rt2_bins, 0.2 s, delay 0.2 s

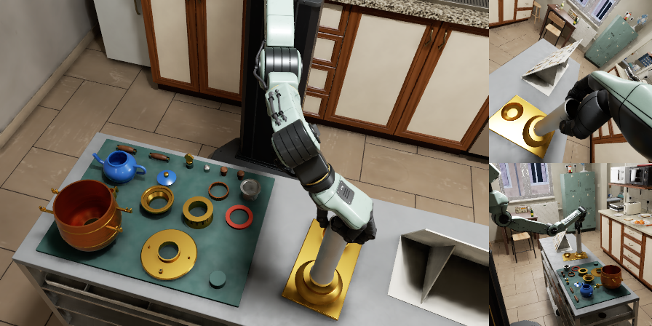R 724 358 279, -1 0 -100, 7 100 0, 44, tips 19 24 148, 31 87 150, 9 88 149, -13 49 71. Base. Camera 1274 298 1093, -61 -18 -77, -33 94 4

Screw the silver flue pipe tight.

0 128 128 127 129 127 100 191 128 128 128 128 128 128 128 128 128 128 128 128 128 128 128
